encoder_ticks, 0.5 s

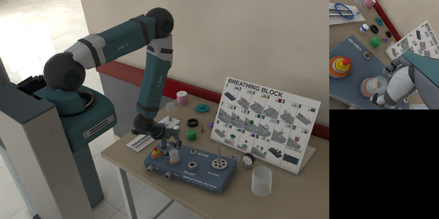R joints 12 76 130 -64 -16, 387 -64 105, 0 -17 -98, 100 2 0, 35, tips 15 12 124, 15 81 125, 6 43 74. Torso joints 939. Base. Camera -354 -816 996, 58 61 -54, 66 -74 -12
2184,2912,3524,1323,1861,35,15,12,124,15,81,125,6,43,74,939,0,0,2048

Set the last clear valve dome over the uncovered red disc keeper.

2117,2830,3538,1390,1863,38,15,10,124,15,84,125,6,43,74,939,0,0,2048
